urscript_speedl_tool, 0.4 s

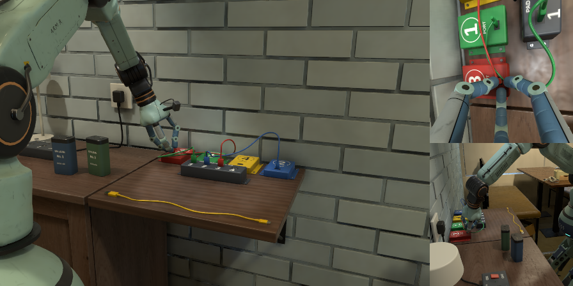R -133 307 1087, 41 91 8, -75 38 -53, 11, tips 0 -13 147, 12 6 146, -12 7 147. Base. Camera 1159, 0 26 97, 100 -1 0

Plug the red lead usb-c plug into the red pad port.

speedl(in_tool([0.005, 0.006, -0.001, 0.00, 0.00, 0.18]), a=5)
rq_move(237)
set_thumb([0.000, 0.000, 0.000])
set_index([0.000, 0.000, 0.000])
set_middle([0.000, 0.000, 0.000])
set_base([0.000, 0.000, 0.000])
